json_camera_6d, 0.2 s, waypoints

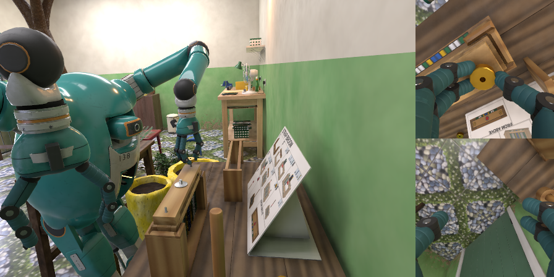R -207 127 365, 5 96 28, 81 -21 55, 84, tips 0 -51 145, 12 50 147, -12 50 147. L -59 68 844, 6 96 27, 69 -24 68, 20, tips 0 18 145, 12 -19 146, -12 -18 146. Base. Camera 504, -6 -96 -28
{"right": {"position": [-0.207, 0.127, 0.365], "rotation": [-0.585, -0.196, 0.787, 0.809, -0.205, 0.550], "gripper": 0.084, "thumb": [0.000, -0.051, 0.145], "index": [0.012, 0.050, 0.147], "middle": [-0.012, 0.050, 0.147]}, "left": {"position": [-0.059, 0.068, 0.844], "rotation": [-0.717, -0.151, 0.681, 0.695, -0.237, 0.679], "gripper": 0.020, "thumb": [0.000, 0.018, 0.145], "index": [0.012, -0.019, 0.146], "middle": [-0.012, -0.018, 0.146]}, "base": [0.000, 0.000, 0.000]}

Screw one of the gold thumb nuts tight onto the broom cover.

{"right": {"position": [-0.207, 0.127, 0.365], "rotation": [-0.585, -0.196, 0.787, 0.809, -0.205, 0.550], "gripper": 0.084, "thumb": [0.000, -0.051, 0.145], "index": [0.012, 0.050, 0.146], "middle": [-0.012, 0.051, 0.146]}, "left": {"position": [-0.059, 0.071, 0.845], "rotation": [-0.717, -0.151, 0.680, 0.695, -0.237, 0.679], "gripper": 0.005, "thumb": [0.000, 0.000, 0.137], "index": [0.012, -0.003, 0.141], "middle": [-0.012, -0.002, 0.141]}, "base": [0.000, 0.000, 0.000]}
